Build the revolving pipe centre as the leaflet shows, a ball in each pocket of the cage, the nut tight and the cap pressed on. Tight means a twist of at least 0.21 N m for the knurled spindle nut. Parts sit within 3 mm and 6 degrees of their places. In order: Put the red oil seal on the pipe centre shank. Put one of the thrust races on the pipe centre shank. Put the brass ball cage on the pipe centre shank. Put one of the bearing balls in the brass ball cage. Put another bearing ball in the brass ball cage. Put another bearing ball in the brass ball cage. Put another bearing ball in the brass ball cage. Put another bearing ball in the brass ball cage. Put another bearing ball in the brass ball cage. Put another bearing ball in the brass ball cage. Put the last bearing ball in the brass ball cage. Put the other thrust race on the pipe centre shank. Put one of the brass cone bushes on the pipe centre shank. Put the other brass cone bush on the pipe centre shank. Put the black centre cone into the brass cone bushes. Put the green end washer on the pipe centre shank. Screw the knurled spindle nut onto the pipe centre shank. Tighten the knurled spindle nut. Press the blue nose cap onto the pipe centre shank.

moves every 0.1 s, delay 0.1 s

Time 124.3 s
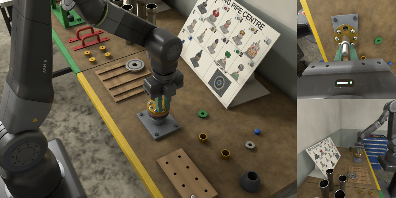C544 R507680425501600500587500550018e449554401

R505490486
R508496478500500500504
R509500474
R508501474
R507501473
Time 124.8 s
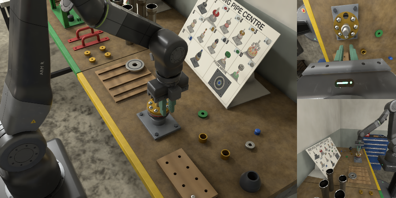C544 R510677417501600500587499550018e449553396

R507501473500500500504
R506500473
R505500473
R505501473
R506503473
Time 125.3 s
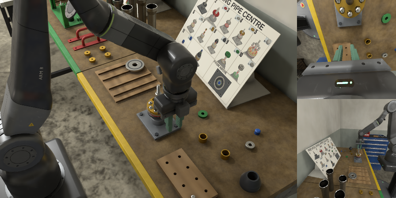C544 R515678401501600500587499550023e452553390

R506503473
R505503473500500500505
R505503473
R505504474
R505505474
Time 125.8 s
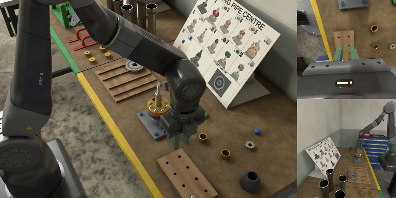C544 R518680387501600501587499550027e456553386

R505506474499500499497
R506507474
R505508474
R505510474
R506511475
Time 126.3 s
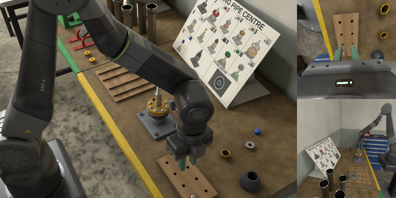C544 R522684373501600500587499550025e461555381

R506512476
R505514477
R503518482
R502520488
R500518494
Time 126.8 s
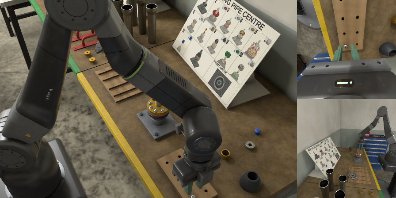C544 R526692360501600500587499550025e471560375

R499514498
R498508501
R499504501500500500500
R499501501
hold
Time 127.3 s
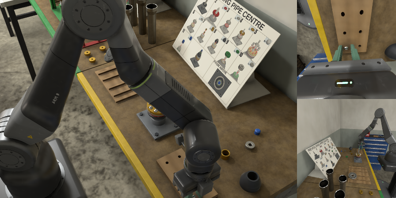C544 R526699359501600500587499550025e476564375

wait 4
R499499501
hold
hold
hold
R498499500500500500482
hold
hold
hold
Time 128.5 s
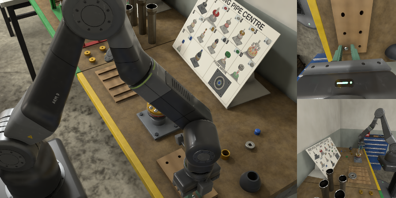C544 R526699359501600500587499550020e476564375

hold
hold
hold
R499499500500500500504
hold
hold
R499500501
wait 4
R499494500
R498487501
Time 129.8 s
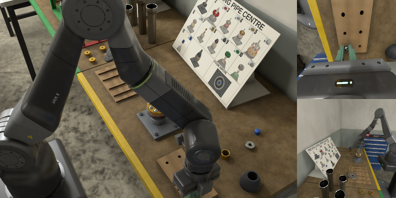C544 R526698359501600500587499550012e476564375

R497480504
R495477508
R492481513
R490486517
R489488520
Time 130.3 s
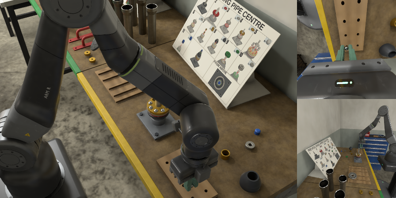C544 R523688364501600500587499550012e466557377

R488489522
R489489523
R489491523
R488492523
R488492522
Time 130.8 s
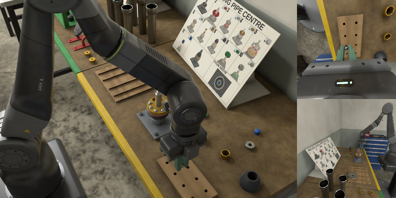C544 R517683376501600500587499550012e457554382

R488492522
R488492523
R489493524
R489495523
R488497523
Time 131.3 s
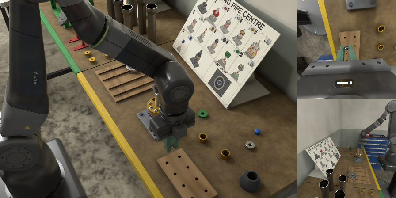C544 R511679388501600500587499550012e451551385

R487497524
R488496525
R488496524
R488497523
R488498523
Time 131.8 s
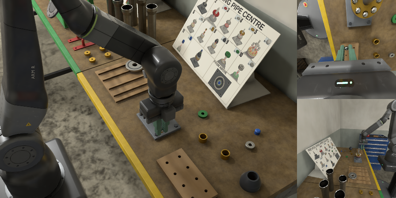C544 R504677402501600500587499550012e444550389

R488499523
R488499523
R488498524
R487498524
R487499523
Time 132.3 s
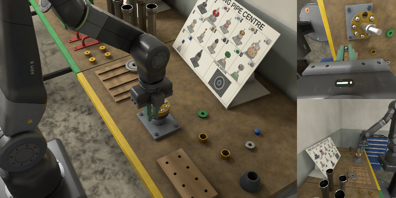C544 R498677414501600500587499550012e441549392

R487499522
R486499522
R487499522
R490499523
R493499524
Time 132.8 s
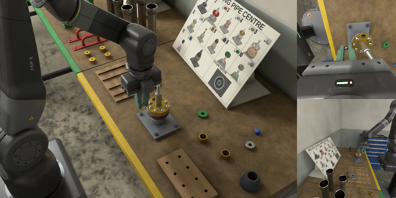C544 R490677428501600500587499550012e437549396

R498499525
R504500525
R510501522
R514501518
R518500505
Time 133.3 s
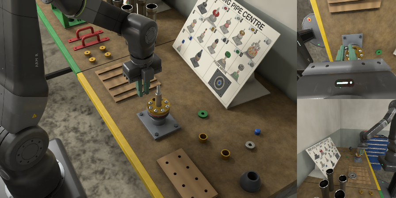C544 R492677440501600500587500550012e439551402

R520501493
R515504490
R508506493
R503505497
R501503499
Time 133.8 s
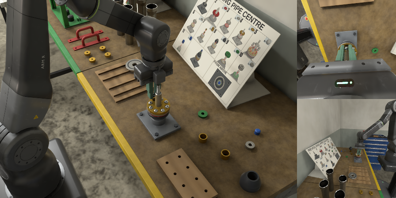C544 R500679438501600500587499550012e445554405

hold
hold
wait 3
R499500498
hold
hold
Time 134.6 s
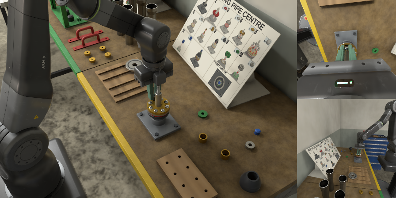C544 R500680438501600500587499550012e446554405

hold
R500500499
R500501499
R500501499
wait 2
R499500500500500500514
R499500500500500500506
hold
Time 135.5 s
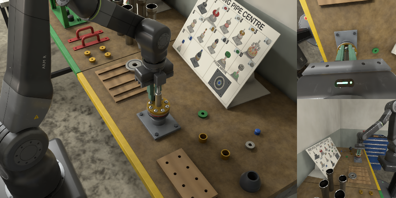C544 R500680438501600500587499550012e446554405

R500499499
hold
hold
hold
hold
R498494501
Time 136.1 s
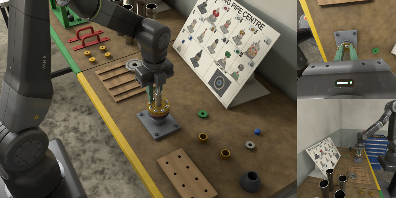C544 R500680438501600500587499550018e446554405

R496489504500501500503
R493488512499504499500
R491491519498507499507
R490494524498510499500
R491496525497513499512
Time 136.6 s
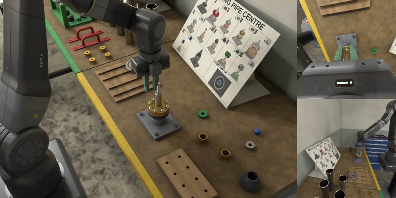C544 R497676444502600498590499543025e443553406

R492498523496515499500
R493500521496515500505
R494500521496515500500
R495500521495515500506
R495500520495515500500
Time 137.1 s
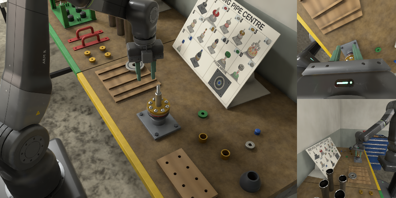C544 R493675457501599489599500516042e442556414

R496501519495515501506
R496500518495515501500
R496500518495515500506
R495501518495515500500
R495502518495515501505
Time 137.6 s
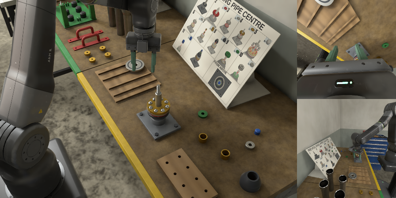C544 R490676469496598478599501484054e444563426

R495502518496515502500
R495503518496515502505
R494504518495515502500
R494504518495515502505
R494504518496515502500
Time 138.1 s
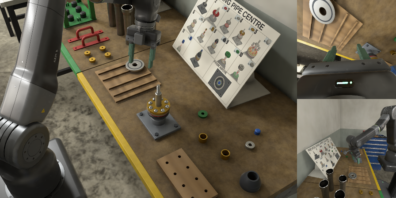C544 R487678480485595472590501456069e447571436

R494503518496515503504
R494504518496514504500
R494505517496514503505
R494506518496515503500
R493507519497515504504
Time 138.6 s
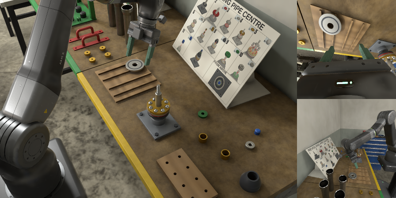C544 R484680490474592470576500434078e450578443

R494509519497515504500
R494510519496515504503
R494513518497514503500
R494517517498512503500
R495516512499508503500
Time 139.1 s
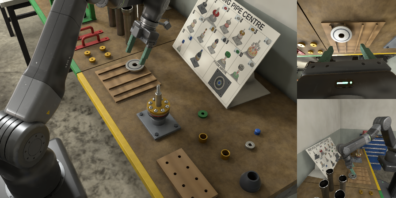C544 R481687501460587473555499416085e454588451

R497513507499505502500
R498506503
R499501500
hold
hold
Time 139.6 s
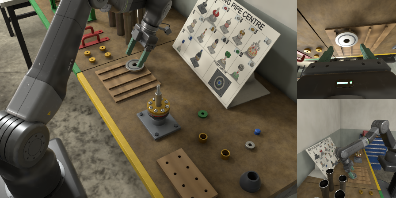C544 R480692504456586474549499413085e456594455

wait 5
R500502497
R500505497500500500503
R500508497
R499510498501500500497
R499509499
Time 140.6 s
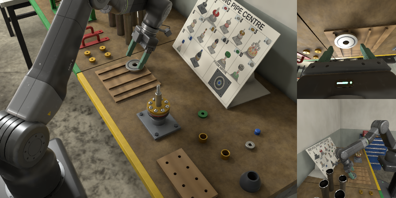C544 R480695503456586474549499413088e457595455

R500506499500500500493
R500503499
R499501499
R499500499500500499476
hold
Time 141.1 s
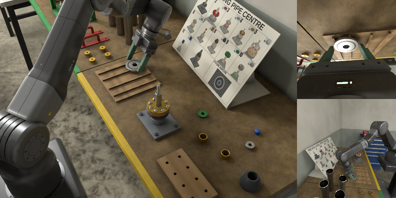C544 R480697504456586475549500413081e457596456

hold
hold
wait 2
R500494498
R500487498
R500478497
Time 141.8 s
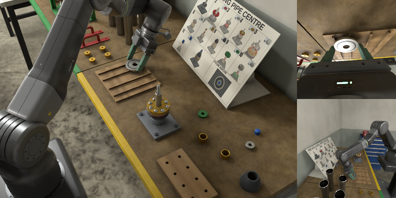C544 R480695503456586474549499413074e456595455

R501473494
R503472488
R504473483
R504474480500500501500
R504474479
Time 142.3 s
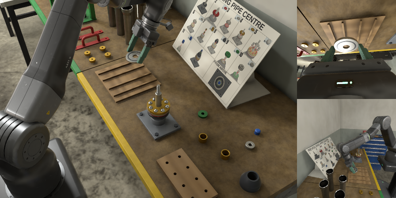C544 R481683498456586475549499413074e455587450

R504476479
R504477479
R505479478
R506481477
R506482476
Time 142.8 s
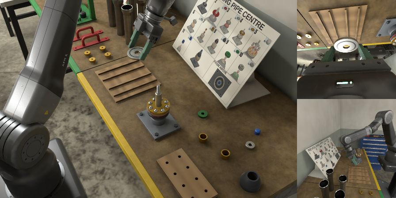C544 R485670486456586475549500413074e455576438

R506483475
R506483474
R506485474
R507486473
R507487472
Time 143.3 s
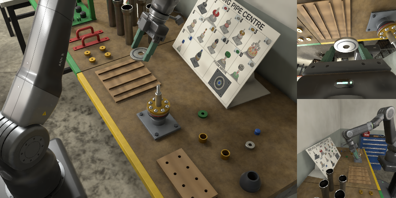C544 R488663473456586475549500413074e454570431

R507489472
R506490472
R506490472
R506491471
R507491471
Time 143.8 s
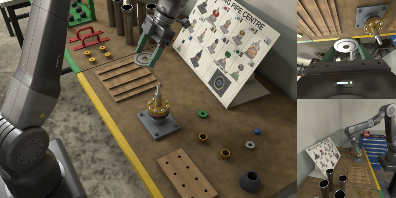C544 R493657457456586475549500413074e454563419

R508491472
R508493472
R509496471
R509498471
R509499471
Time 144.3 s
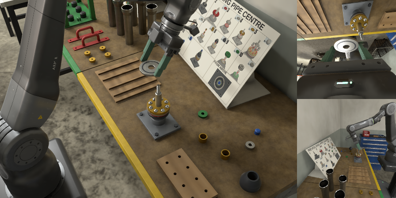C544 R497654443456586475549500413074e454560413

R508502472
R508504475
R505508483
R502510492
R500510498
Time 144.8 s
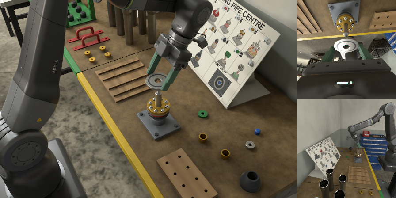C544 R502658431456586475549500413074e457559408

R500507500
R500505500
R499503499
hold
hold
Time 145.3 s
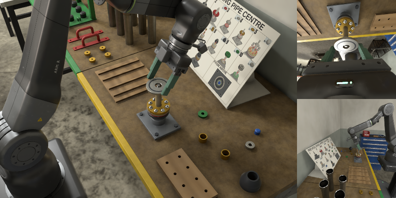C544 R502661431456586474549499413074e458560409

hold
R500500500
R500502500
R500504500
R499505499
R499505499
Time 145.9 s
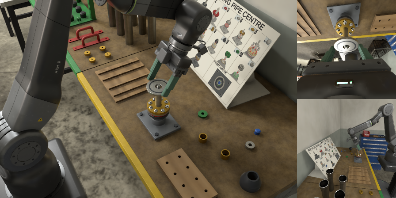C544 R502663431456586475549499413074e459561410

R500505499
R500504499
R499504500
R499504500
R499504500
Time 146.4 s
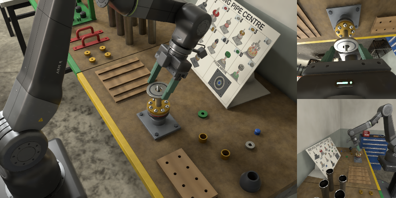C544 R502666431456586474549499413074e461562411

R499504499
R499504499
R499505499
R499505499
R499505499
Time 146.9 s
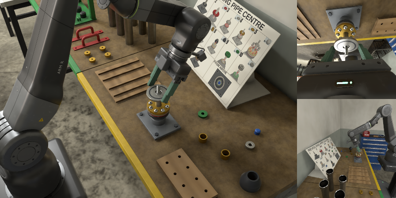C544 R502669431456586475549500413074e461563412

R500505499
R500505499
R500504499
R500504499
R499504499
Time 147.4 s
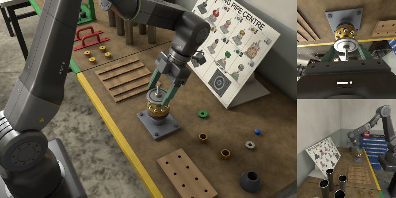C544 R502673431456586475549500413074e463564413

R499504500
R499504500
R499505499
R499505499
R499504499
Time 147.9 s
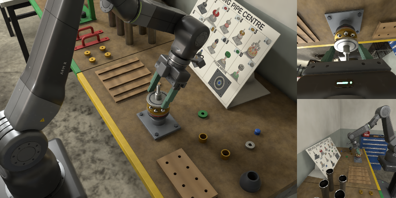C544 R502675431456586475549499413074e464565414

R499504499
R499505499
R499504499
R500502499
R500501499
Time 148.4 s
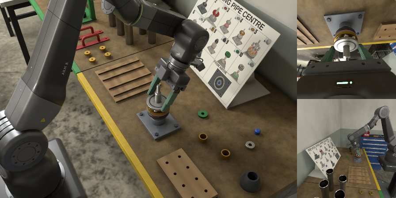C544 R502678431456586475549500413074e465566415

R499501499
R499501499
hold
R500500500
R500500500
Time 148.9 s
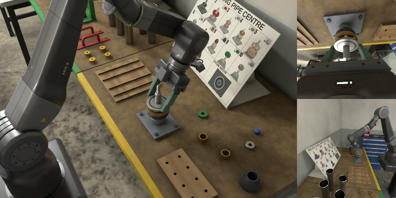C544 R502679431456586475549500413074e466567415

R499501500
R499501499
R500502499
hold
R499499499
